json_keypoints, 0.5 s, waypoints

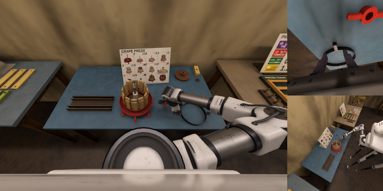R 571 -244 828, 0 -48 -88, 100 1 0, 50. Base. Head 0 54. Camera 243 0 1466, 58 0 -81, 0 -100 0
{"arm": {"points": [571.1, -187.0, 933.5, 536.0, -244.5, 828.1, 606.3, -244.0, 827.9]}, "base": [0.0, 0.0, 0.000], "head": [0.001, 0.951]}

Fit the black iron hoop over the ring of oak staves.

{"arm": {"points": [576.0, -209.6, 876.2, 541.0, -267.7, 771.2, 611.3, -267.8, 771.4]}, "base": [0.2, 0.1, 0.000]}
